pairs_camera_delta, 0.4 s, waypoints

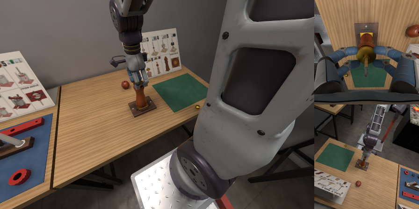R -90 -99 500, 0 66 75, -47 -66 58, 31, tips 18 -25 130, 18 23 130, -18 22 130, -18 -24 130. Camera 483, 0 -65 -76

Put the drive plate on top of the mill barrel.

position x=+0 y=+3 z=+3 grip=-15 thumb thumb_x=+0 thumb_y=+1 thumb_z=-1 index index_x=+0 index_y=-3 index_z=-1 middle middle_x=+0 middle_y=-3 middle_z=-1 ring ring_x=+0 ring_y=+6 ring_z=-3
